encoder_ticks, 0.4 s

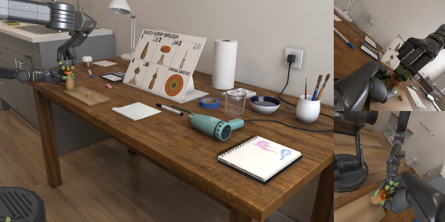R joints 81 22 -93 68 120 -75 -84, 468 -49 122, -1 -2 -100, -55 83 -1, 25, tips 15 27 124, 24 66 125, 7 67 125, -10 40 66, -21 39 60. L joints 18 21 -51 85 37 8 73, 471 -50 74, 17 -98 -9, -98 -17 -6, 20, tips 15 -25 125, 21 -59 125, 4 -62 125, -13 -64 121, -28 -61 109. Torso joints 313. Base. Camera -193 -1395 476, 64 67 -37, 72 -69 0
2968,2299,989,2827,3414,1197,1088,25,15,27,124,24,66,125,7,67,125,-10,40,66,-21,39,60,2253,2288,1467,3019,2474,2134,2883,20,15,-25,125,21,-59,125,4,-62,125,-13,-64,121,-28,-61,109,313,0,0,2048

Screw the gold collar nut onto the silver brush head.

3035,2421,875,3065,3287,1542,1595,14,16,36,122,23,63,124,6,61,124,-10,40,66,-21,39,59,2252,2289,1469,3022,2475,2131,2883,6,15,-53,115,20,-43,119,5,-52,121,-12,-61,120,-28,-61,109,312,0,0,2048
